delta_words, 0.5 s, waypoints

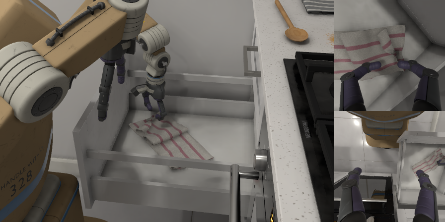R -114 411 691, -12 99 2, 15 0 99, 126, tips 0 -74 146, 0 74 147. L -49 754 1130, -6 99 12, -53 -13 84, 33, tips 0 25 130, 0 -25 130. Camera 1245, 0 55 84, 100 0 0

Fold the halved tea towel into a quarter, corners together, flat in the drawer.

R right 0 L right 46 up 7 near 185 tipnear 8 cw 1 tipright 5 open 1t500500500i500500500
